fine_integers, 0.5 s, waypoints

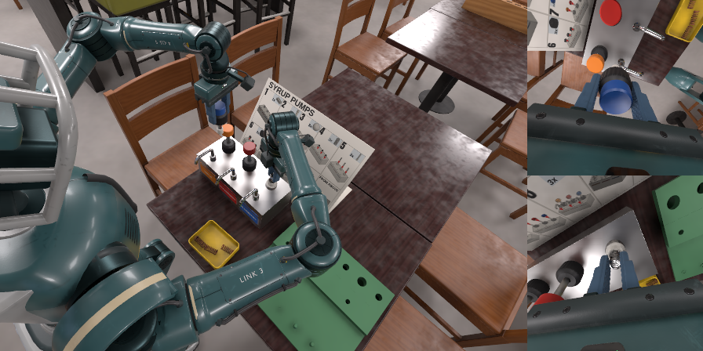R 521 -103 167, 0 0 -100, -27 -96 0, 16. L 478 84 305, 0 0 -100, -99 -14 0, 44. Base. Camera 122 -376 850, 45 35 -82, 69 -72 7
52087,-10282,16652,31129,-4203,-4,1615,47800,8410,30492,23738,-20564,2,4382,0,0,0

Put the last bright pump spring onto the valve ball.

52096,-10284,16042,31134,-4202,-4,2615,47793,8410,30509,23738,-20564,2,3369,11,2,0
